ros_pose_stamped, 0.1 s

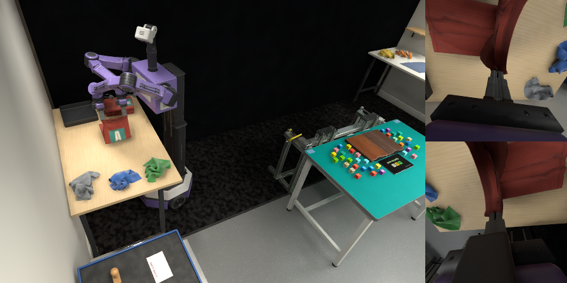R 282 -16 1019, 4 15 -99, -22 -96 -16, 3. L 426 -49 1019, 3 15 -99, 22 96 16, 2. Base. Camera 878 1592 2219, -51 -56 -65, -78 61 8
right_pose: {position: {x: 0.2824, y: -0.0163, z: 1.0188}, orientation: {x: -0.991, y: 0.112, z: -0.011, w: 0.079}}
right_gripper: {position: 0.0028}
left_pose: {position: {x: 0.4264, y: -0.0486, z: 1.0192}, orientation: {x: 0.110, y: 0.991, z: 0.078, w: 0.008}}
left_gripper: {position: 0.0020}
base: {forward: 0.0000, left: 0.0000, turn_left: 0.000}

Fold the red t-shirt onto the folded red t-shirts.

right_pose: {position: {x: 0.2825, y: -0.0064, z: 1.0187}, orientation: {x: -0.992, y: 0.094, z: -0.009, w: 0.079}}
right_gripper: {position: 0.0014}
left_pose: {position: {x: 0.4273, y: -0.0342, z: 1.0201}, orientation: {x: 0.092, y: 0.993, z: 0.078, w: 0.006}}
left_gripper: {position: 0.0000}
base: {forward: 0.0000, left: 0.0000, turn_left: -0.028}
